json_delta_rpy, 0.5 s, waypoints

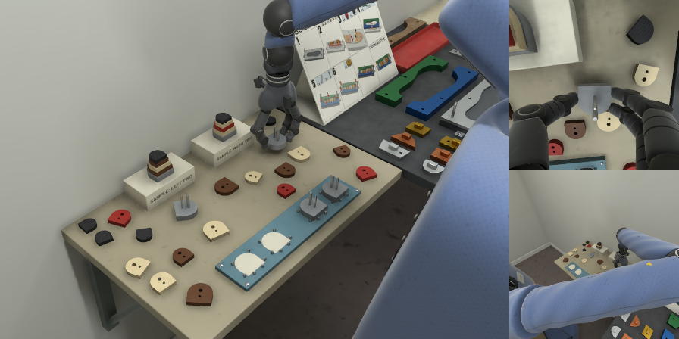R 743 -278 45, 0 -1 -100, -13 -99 1, 52, tips 0 -38 177, 15 37 178, -15 36 178. Base. Camera -119 675 967, 55 -55 -63, -71 -71 1

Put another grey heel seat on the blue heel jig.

{"arm": {"position": {"x": -58.2, "y": 63.4, "z": 11.2}, "rotation": {"roll": -0.2, "pitch": -0.1, "yaw": -41.9}, "grip": 0.24, "thumb": {"thumb_x": 0.0, "thumb_y": 13.5, "thumb_z": -2.7}, "index": {"index_x": 0.0, "index_y": -10.8, "index_z": -1.6}, "middle": {"middle_x": 0.0, "middle_y": -9.8, "middle_z": -1.8}}}
